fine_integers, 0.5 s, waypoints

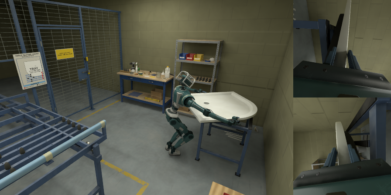R 649 -501 66, 85 52 -9, 2 -21 -98, 36. L 650 499 56, 85 -52 -10, -1 -21 98, 36. Base. Camera -742 -2297 1141, 9 92 -37, 99 -10 0
64914,-50124,6641,-15948,7084,-9077,3557,65037,49948,5626,15991,7119,9021,3582,0,0,0

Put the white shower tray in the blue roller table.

64762,-49965,10509,-15257,6843,-9385,50,64894,49838,9804,15221,6786,9381,19,-1453,-4456,654
